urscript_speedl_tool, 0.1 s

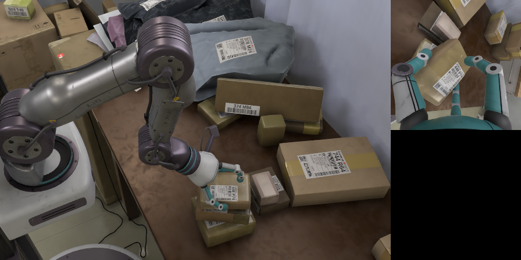R 82 837 570, 71 70 7, 38 -29 -88, 72, tips 0 -50 123, 20 12 121, -48 27 123. Camera 993, 0 75 66, 100 0 0

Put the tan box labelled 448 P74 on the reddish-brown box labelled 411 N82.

speedl(in_tool([-0.009, -0.004, 0.012, 0.00, 0.00, 0.00]), a=5)
rq_move(132)
set_thumb([0.000, 0.000, 0.000])
set_index([-0.006, -0.014, 0.004])
set_middle([0.010, 0.000, 0.010])
